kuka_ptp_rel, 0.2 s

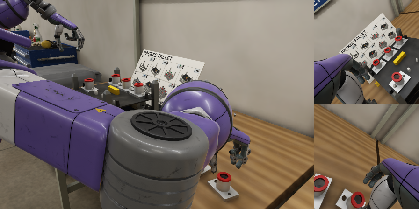R joints 87 72 -74 111 48 -65 62, 513 -338 82, -1 0 -100, 97 -25 -1, 54, tips 15 12 125, 24 81 126, 6 81 126, -10 41 66. L joints 139 93 -87 117 97 -81 9, 398 371 306, 0 0 -100, -96 29 -1, 50, tips 15 -14 124, 23 -79 126, 6 -79 125, -10 -41 66. Torso joints 465. Base. Camera 44 -641 451, 58 73 -36, 78 -62 0

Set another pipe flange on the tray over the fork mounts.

R: PTP_REL {A1 -1.97, A2 -0.49, A3 -0.64, A4 -0.86, A5 -2.25, A6 2.06, A7 0.99}
R: GRIP(54.0)
